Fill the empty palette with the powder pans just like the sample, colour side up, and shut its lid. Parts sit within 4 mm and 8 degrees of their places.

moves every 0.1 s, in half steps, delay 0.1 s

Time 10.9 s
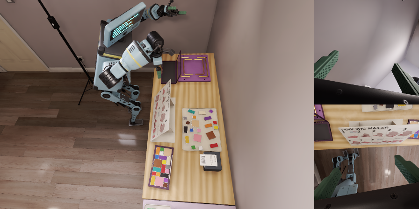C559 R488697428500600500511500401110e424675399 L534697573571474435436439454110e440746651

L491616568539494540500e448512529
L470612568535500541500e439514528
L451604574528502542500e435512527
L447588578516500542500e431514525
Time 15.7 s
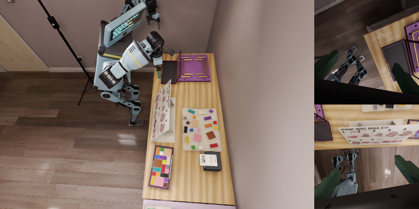C559 R488697428500600500511500401110e425676400 L477746602502600499577498436110e427717657

L497504494e510504496
L497502494500500503500e506506500
Le509506498
L497500497
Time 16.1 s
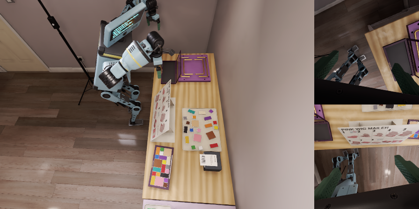C559 R488697428500600500511500401110e425675400 L476746601500600500577499436110e429718656

L499502499
hold
hold
hold
B500498498
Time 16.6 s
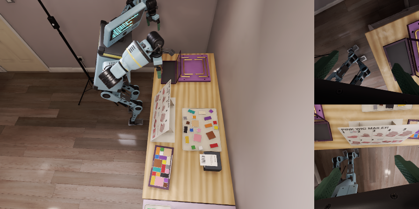C559 R488697428500600500511500401110e425675400 L476746601500600500577499436110e429718656

B501495494
B503490489
L502498496501500501500 B504485484
B504480479
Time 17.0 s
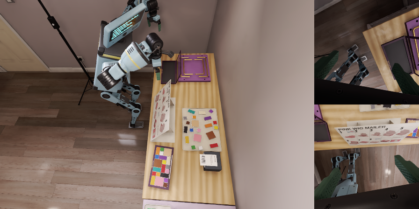C559 R487697421500600500508500400110e422675395 L480746595500600500575500434110e434718651

B505476474
B506472471
B506469467
B507467464
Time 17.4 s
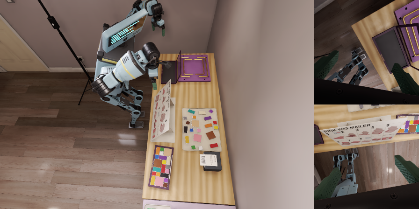C559 R482697402500600500500500400110e415675381 L490746575500600500569500428110e449718635

B507465462
B507464461
B507462460
B508462459
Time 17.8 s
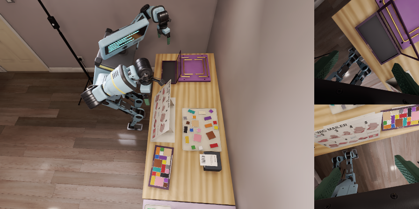C559 R472697376500600500488500401110e404675363 L500746547500600500560500420110e468718612

B508463460
B507464461
B506466463
B506469466
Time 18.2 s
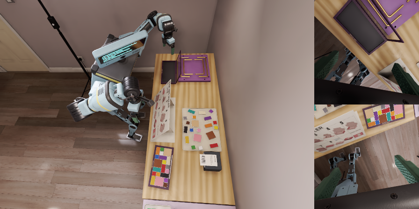C559 R460697351500600500476500403110e390675347 L508746518500600500551500414110e483718586

B506472469
B506475473
B505478477
B504483482
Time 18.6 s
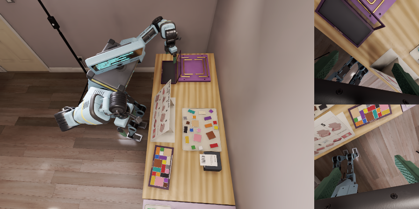C559 R449697335500600500468500405110e379675337 L511746497500600500543500410110e492718567

B502488486
B501493492
B501496496
B503496495
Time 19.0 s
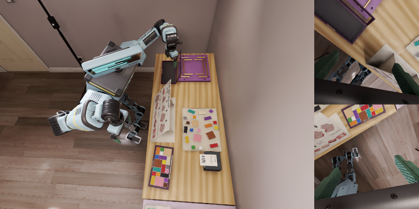C559 R445697330500600500466500406110e375675334 L511746490500600500541500409110e494718561

B507492488
B513485479
B517479471
B521474464
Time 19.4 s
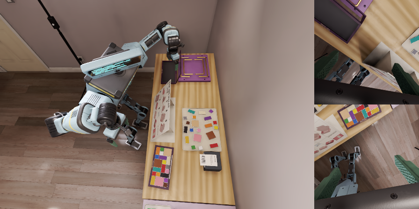C559 R440697321500600500460500408110e371675328 L516746477500600500535500406110e502718548

B524470458
B526467454
B528464451
B529463449
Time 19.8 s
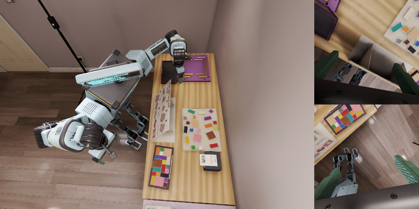C559 R427697299500600500448500414110e359675315 L523746444500600500522500403110e519718515

B529462448
B528463449
L498500502 B527465452
B525468456
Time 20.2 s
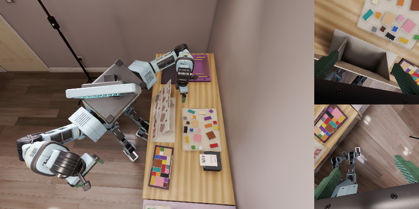C559 R408697276500600500436500423110e344675303 L525746404500600500507500400110e533718476

B522472461
B518477467
B514482474
B510488482
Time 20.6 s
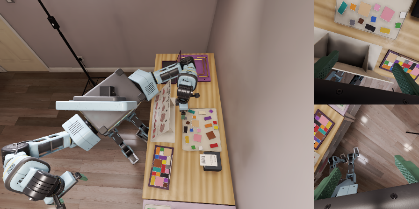C559 R394698263500600500428500430110e332675296 L523746379500600501497501400110e538718450

B506493491
hold
hold
hold
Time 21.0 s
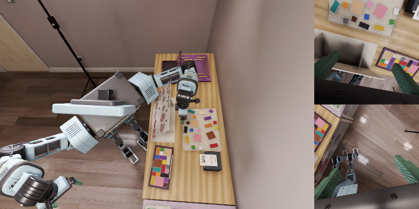C559 R391697261500600500427500431110e331675295 L523746375500600500495500400110e539718445

L500500500
hold
hold
hold
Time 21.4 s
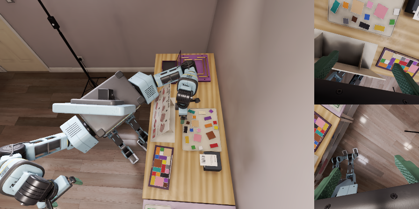C559 R391697261500600500427500431110e331675295 L523746375500600500495500400110e539718445

hold
E507501
E525503
E553506
E585510
E615513
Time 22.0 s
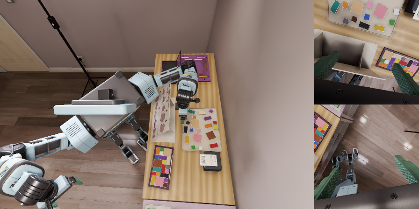C559 R391697261500600500427500431110e331675295 L523746375500600500495500400110e539718445

E638515
E653517
E658517
E654517
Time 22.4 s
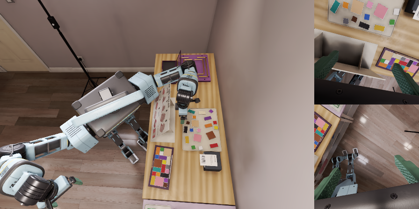C559 R391697261500600500427500431110e331675295 L523746375500600500495500400110e539718445

E641515
E619513
E589510
E555506
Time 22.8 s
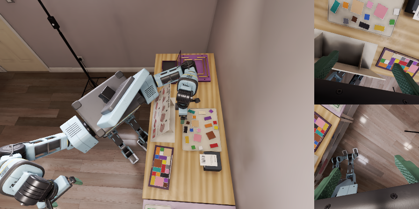C559 R391697261500600500427500431110e331675295 L523746375500600500495500400110e539718445

hold
hold
hold
hold
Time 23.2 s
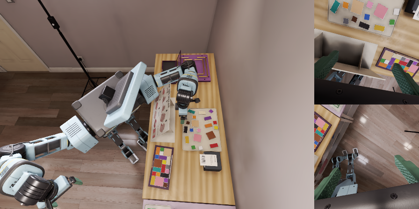C559 R391697261500600500427500431110e331675295 L523746375500600500495500400110e539718445

hold
hold
L509516496500500500460
L519536492500500500460e498500509
L528556486500500500460e497496513
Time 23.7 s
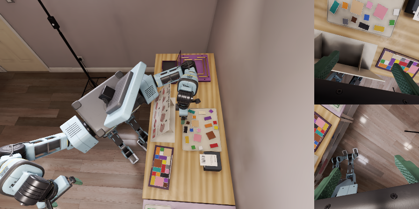C559 R391697261500600500427500431110e331675295 L524750374500600500495500400093e539719446

L535570482
L536588480
L536598478500498500500
L534602476
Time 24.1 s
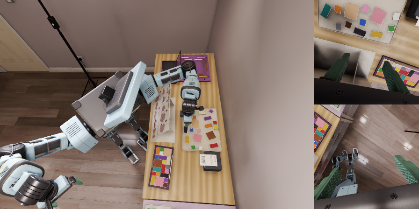C559 R391697261500600500427500431110e331675295 L532768370500600501496501400068e539722446

L531604475
L523606474498498498500e507514478
L515606476e506506472
L505606478e506504464
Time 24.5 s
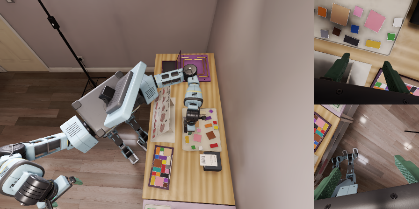C559 R391697261500600500427500431110e331675295 L537791364500600500497500400068e541725441

L498606480500498500500e507506457
L494594481e506508454
L492584483e504504454
L494564489e502502465
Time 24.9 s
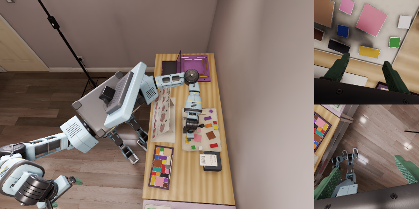C559 R391697261500600500427500431110e331676295 L536812361500600501498501400068e542727431

L496542493e501502477
L495524497
hold
L500500500
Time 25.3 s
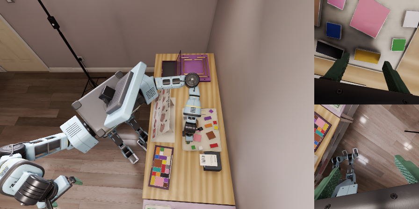C559 R391697261500600500427500431110e331675295 L536818360500600500498500400068e542727427

hold
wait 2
L498514498
L495528497
L495530497500498500500
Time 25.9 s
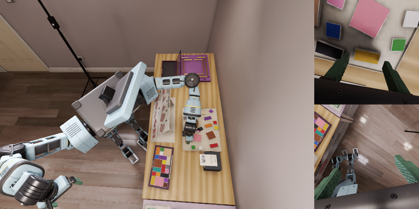C559 R391697261500600500427500431110e331675295 L535820359500600500498500400068e542729426

L498522498e500500490
L500514500e499494486
L500510500e499494488
Le499494496
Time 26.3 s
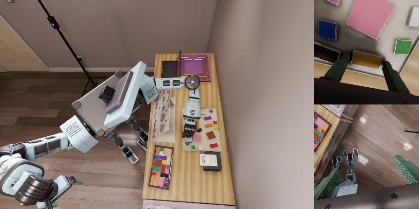C559 R391697261500600500427500431110e331675295 L535824359500600500499500400068e542728424

hold
hold
hold
L502498500500500500487
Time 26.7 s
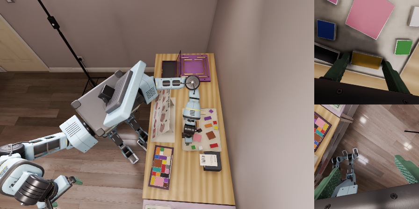C559 R391697261500600500427500431110e330675295 L535825359500600500499500400068e542728423

hold
L500500500
hold
L500498500
L500480502500500500495
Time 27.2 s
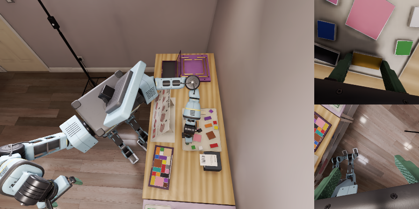C559 R391697261500600500427500431110e330675295 L535824359500600500499500400059e542728424

L503458505
L505434513
L508416525
L510404537e490470568
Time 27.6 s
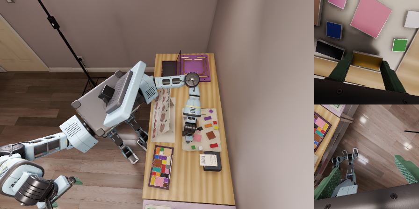C559 R391697261500600500427500431110e330675295 L536814361500600500499500400059e541721431

L510398547
L508400554500502500500
L506402556
L504406565
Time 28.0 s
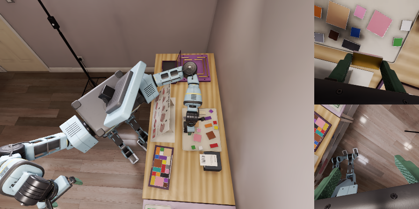C559 R391697261500600500427500431110e330675295 L538792371500600499498499400059e537717449

L503410571e472510580
L501416580e471528580
L501422588502502502500
L502430594
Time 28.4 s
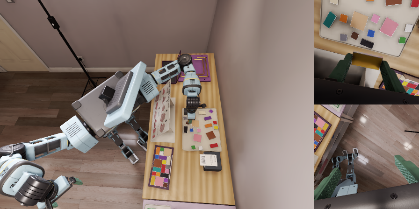C559 R391697261500600500427500431110e331675295 L538773387500600499498499400059e531722467

L501442598
L498454603
L498468601
L496484577e469550537
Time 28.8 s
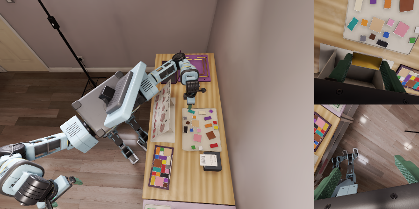C559 R391697261500600500427500431110e331675295 L538761408500600499497499400059e522737481

L496494548502502500500e477518527
L499498533e479498525
L499498531e478498523
L499496531e478496523
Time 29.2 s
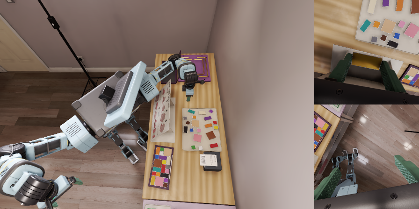C559 R391697261500600500427500431110e330675295 L537760419500600499496499400059e517739486

L497498531e477498524
Re500502500 L495500542502500500500e467500528
Re500502500 L489504570e437506549
Re500504500 L485514598e409512563
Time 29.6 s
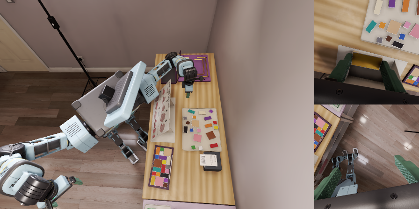C559 R391697261500600500427500431110e331675295 L537759427500600500496500400059e508739494

L483518610e395516562
L481524609500502500500e396522549
L476528606e391526542
L469534603e381514536
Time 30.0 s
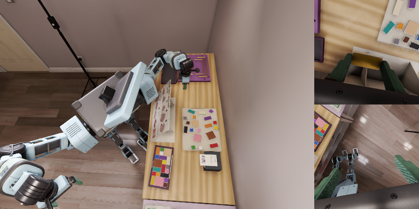C559 R391697261500600500427500431110e331675295 L532764451500600499495499400059e485744505

L467538601e383502526
L463538600
L457540595e393516505
L454542590500502500500e391498499
